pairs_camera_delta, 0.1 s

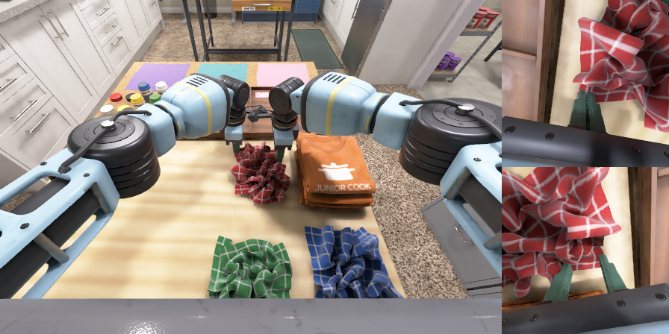R 89 -46 655, 0 60 80, 0 -80 60, 43. L -48 -63 676, 0 60 80, 0 80 -60, 2. Base. Head 0 53. Camera 1273, 0 -61 -80

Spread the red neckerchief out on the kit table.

R: position x=+1 y=+4 z=+6 | L: position x=-1 y=+3 z=+4 rotation rx=-0.1 ry=-0.1 rz=+0.0 grip=-2
